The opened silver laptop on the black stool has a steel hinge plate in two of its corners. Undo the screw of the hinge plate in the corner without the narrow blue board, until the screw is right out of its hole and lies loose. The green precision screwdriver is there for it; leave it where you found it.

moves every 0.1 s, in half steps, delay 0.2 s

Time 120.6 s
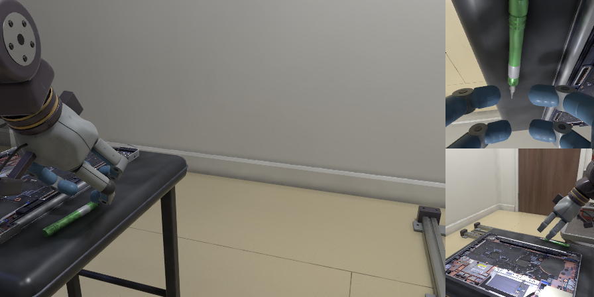C519 R453558379515582555407494535021t518478632i518516630m482516631r482484631e446412342

R514502573489510480500t500504499
R513506570486510483500
R510506565482508489500
R509506563479506492500
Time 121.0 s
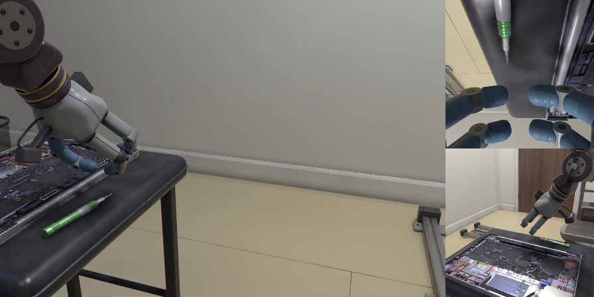C519 R457557394531583547410509542016t518484630i518516630m482516631r482484631e452412353

R504504564476506495500
R501504563475504499500
R495502561476502505500
R492502562476500510500
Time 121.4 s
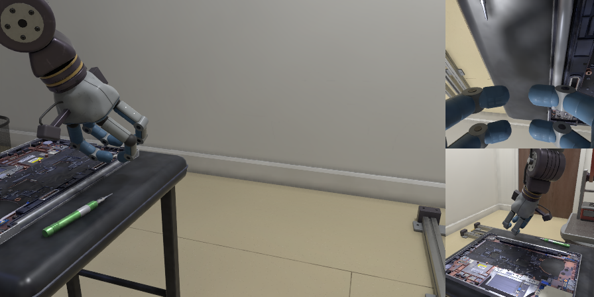C519 R458558407536588532412520544016t518484630i518516630m482516631r482484631e461415364

R489498568479496515500
R486496571480494519500
R484500570484494520500
R485510560488494519500
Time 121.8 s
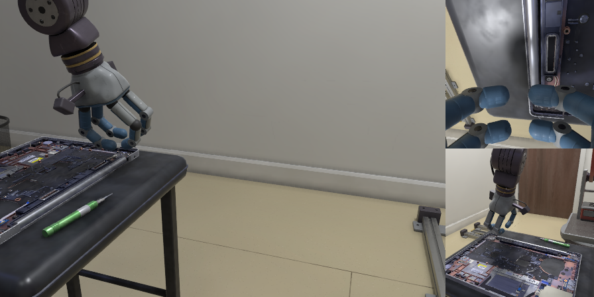C519 R456558421526595517410518539016t518484630i518516630m482516631r482484631e470417374

R492522535
R497526512499498504500
R500520500
hold
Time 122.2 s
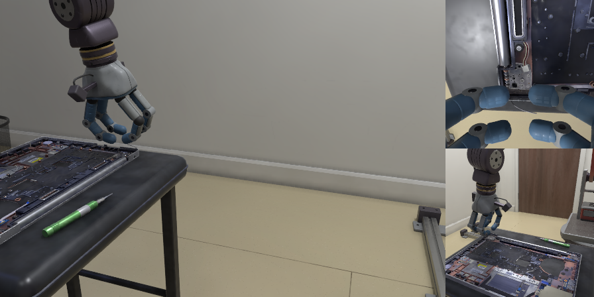C519 R453562429518598512407512536016t518484630i518516630m482516631r482484631e476424378

hold
hold
R499508502498500499500t500503500i500498500m500497500r500503500
R501516504498500501500t500502499i500496498m500495498r500504498
R501516502t500500501i500499500m500499500r500501500
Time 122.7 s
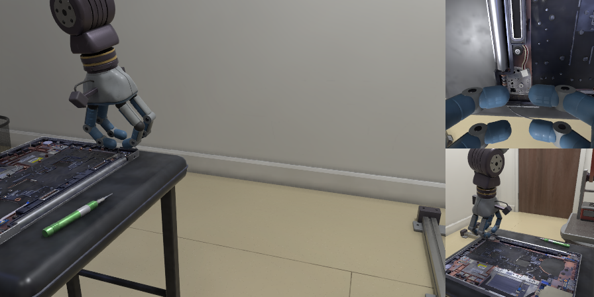C519 R454563430517598513407512536016t518484630i518516630m482516631r482484631e476426378

R499510502t500501500i500498499m500498499r500502499
R500508500t500504498i500494497m500494497r500507497
Rt500500499i500500501m500499500r500500501
Rt500500501m500502502
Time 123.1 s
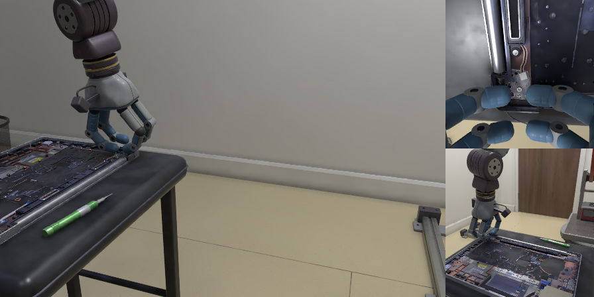C519 R454566430517598512407512536011t518486630i518513630m482513630r482487630e477429378

Rm500504502
Rt500500501
Rm500501500
R500502500
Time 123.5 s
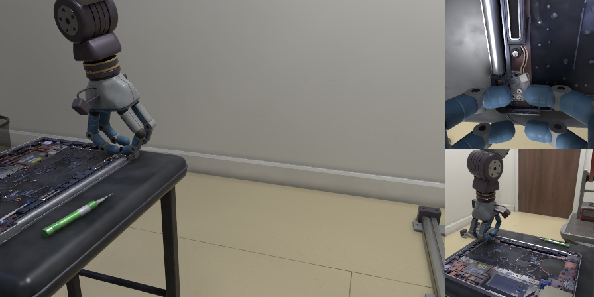C519 R454566430517598512407512536010t518487631i518513631m482513631r482487631e477429378

hold
hold
R500502500
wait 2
Rt500501501i500498500m500498500r500502500
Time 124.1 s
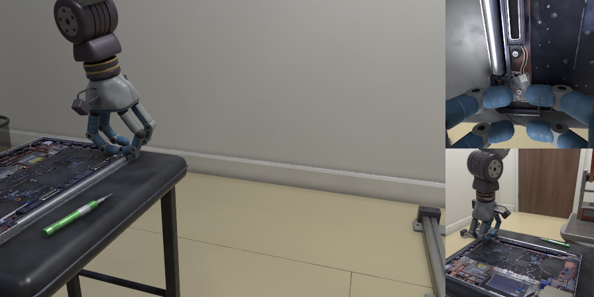C519 R454567430517598511407512536010t518487630i518513631m482513631r482487631e477429378

Rt500505501i500495500m500495500r500505500
Rr500505500
Rt500504500i500495500m500495500r500505500
Rt500503500i500495500m500495500r500505500
Rt500499500i500499500m500499500r500501500
Rt500501499i500497498m500498498r500503498
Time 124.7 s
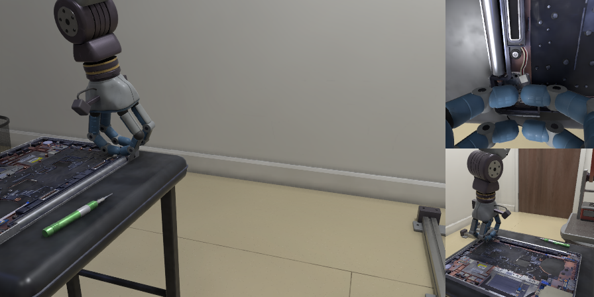C519 R454567430517598511407512536000t518492631i518508631m482508631r482492631e477429378

R500502500t500502497i500495496m500496496r500504496
Rm500496497r500504497
Rt500503499i500495498m500496498r500504498
hold
R500502500
hold
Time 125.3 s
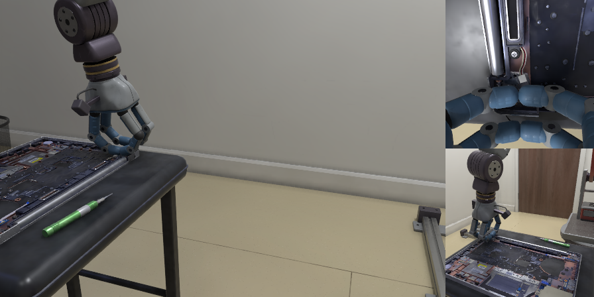C519 R454567430517598512407512536000t518492630i518507630m482506629r482494630e477429378

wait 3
R500498500
R500496500
R500496500
R500492500
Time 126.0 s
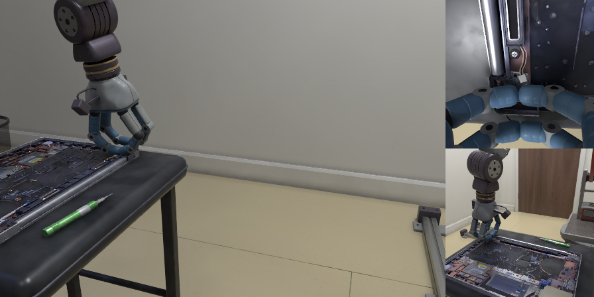C519 R454566430517598511407512536000t518492631i518507631m482506629r482494630e477429378

hold
hold
hold
hold
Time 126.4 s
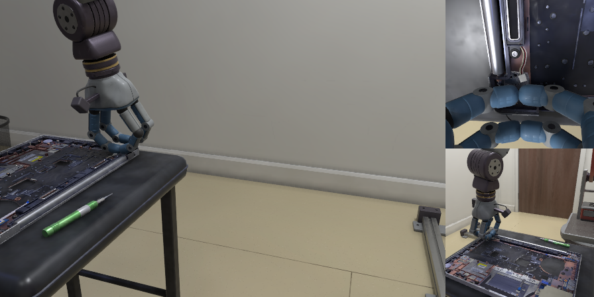C519 R454566430517598512407512536000t518492631i518507631m482506629r482494630e477428378

hold
R508488502502500499500
R515478506507500496500
R529480515517502492500
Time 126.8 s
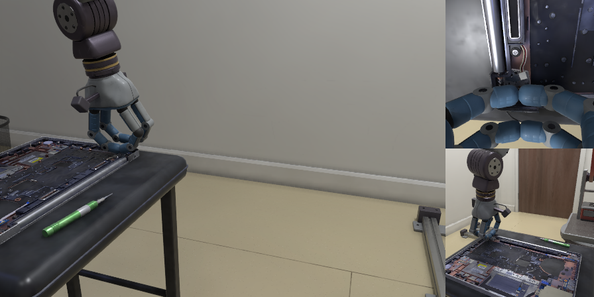C519 R454565430517598512407512536000t518492631i518507631m482506629r482494630e477427378

R540490520524504490500t500504497m500495498r500505498
R538494519524504495500
R529494515525502501500
R521494506522498504500
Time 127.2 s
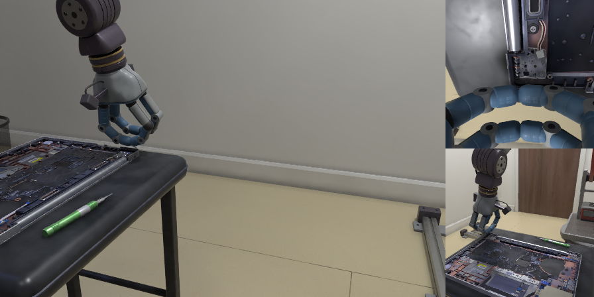C519 R461562434522595524409511539000t518493631i518507630m482506630r482494630e476421379

R511494499517496507500
R503496488514496510500
R500500477508496515500
R497502466501496517500
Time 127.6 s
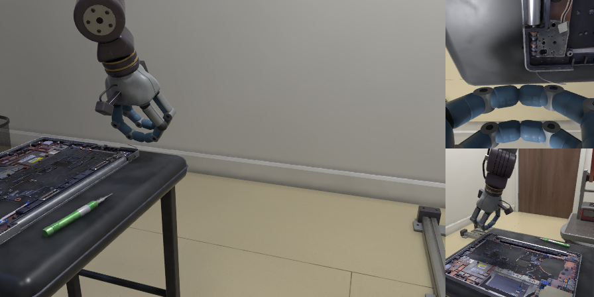C519 R464560435517591537408502539000t518493630i518506630m482506630r482494630e476417379

R498504456496496515500
R500506444490496514500
R503508438485496514500
R506512437484498512500
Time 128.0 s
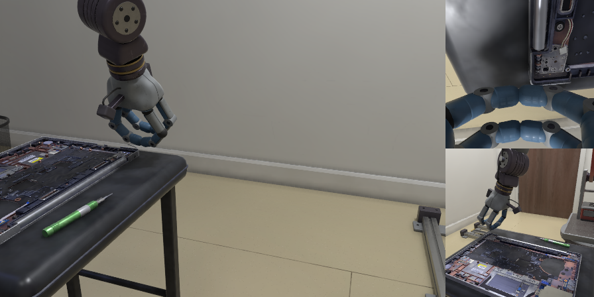C519 R464561426506592538407491536000t518493630i518506630m482506630r482494630e476412379

R509518442485498508500
R506524464491498504500
R503528488496500501500
R501520498
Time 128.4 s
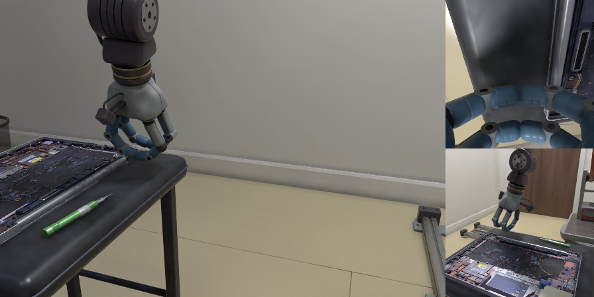C519 R464564413498596528407488535000t518493630i518506630m482506630r482494630e477412380

hold
hold
Rt500502499m500496498r500504498
Rt500501500i500499500m500499500r500501500
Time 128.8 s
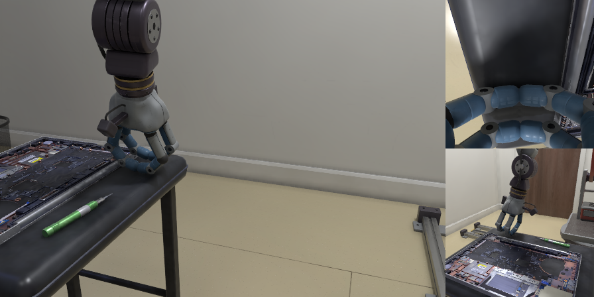C519 R465567412498596527407488535000t518493630i518506630m482506630r482494630e477414380

Rt500499500i500501500m500501500r500499500
hold
Rt500498500i500502500
Rt500498500i500503500m500502500r500497500
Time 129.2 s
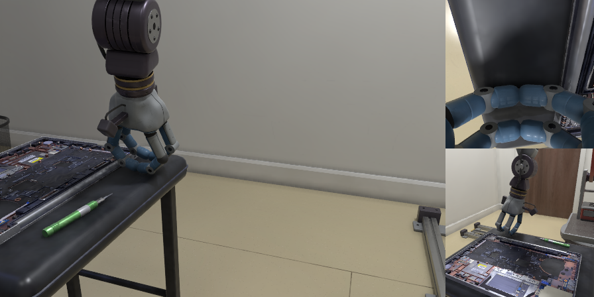C519 R465567412498596527407488535000t518493630i518507630m482508630r482493631e477414380

Rt500494500i500506500m500506500r500494500
Rt500494500i500507500m500507500r500493500
hold
Rr500497500
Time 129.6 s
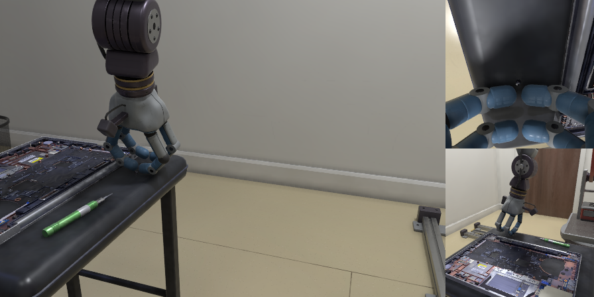C519 R465567412498596527407488535009t518487630i518512630m482512630r482488630e477414380

hold
hold
hold
hold
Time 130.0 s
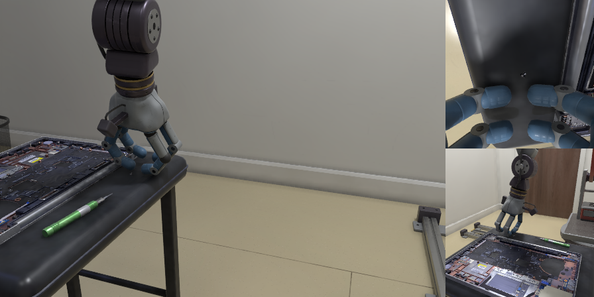C519 R465567412498596527407488535013t518485630i518515630m482515630r482485630e477414380

hold
hold
R500486500
R500470500
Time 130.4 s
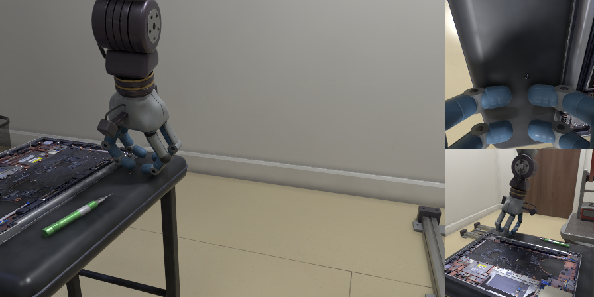C519 R465567412498596527407488535014t518485630i518515630m482515630r482485630e477414380

R504452499501500502500
R511442497
R514436496
R514442496
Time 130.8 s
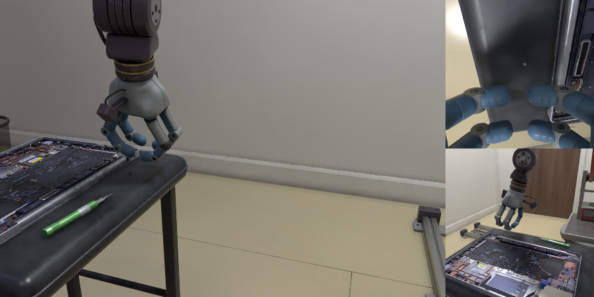C519 R466558412497596527407487535014t518485630i518515630m482515630r482485630e477405380

R511456497
R507472498
R505486497
R502496499
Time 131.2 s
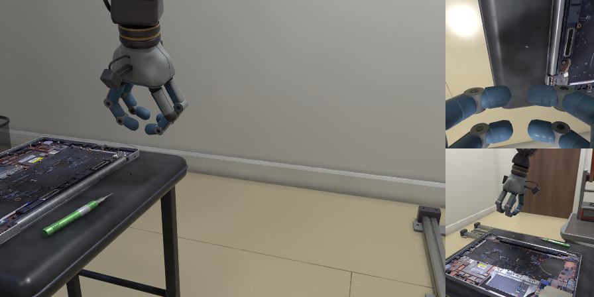C519 R468548411497596527407487535014t518485630i518515630m482515630r482485630e479395380

hold
hold
R500500500
hold
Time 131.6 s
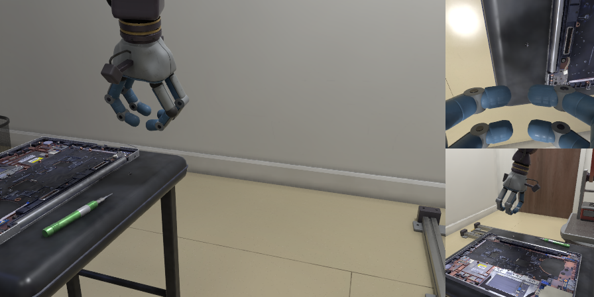C519 R468547411497596527407487535014t518485630i518515630m482515630r482485630e479394380

hold
hold
hold
hold
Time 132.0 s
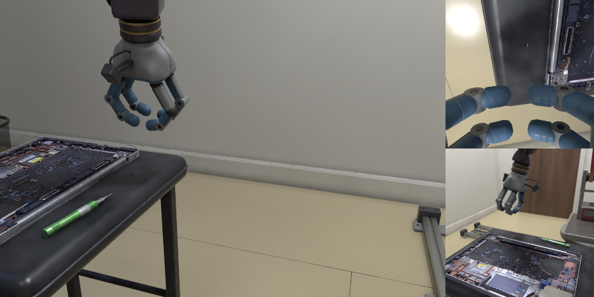C519 R468547411497596527407487535014t518485630i518515630m482515630r482485630e479394380

hold
hold
hold
hold
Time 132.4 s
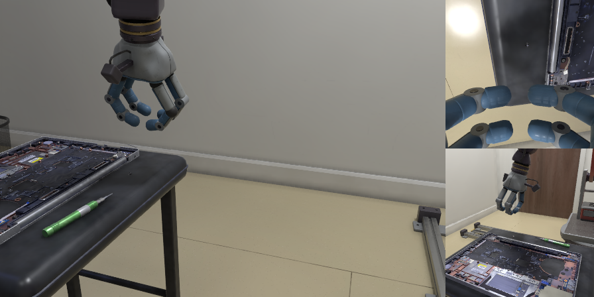C519 R468547411497596527407487535014t518485630i518515630m482515630r482485630e479394380

done
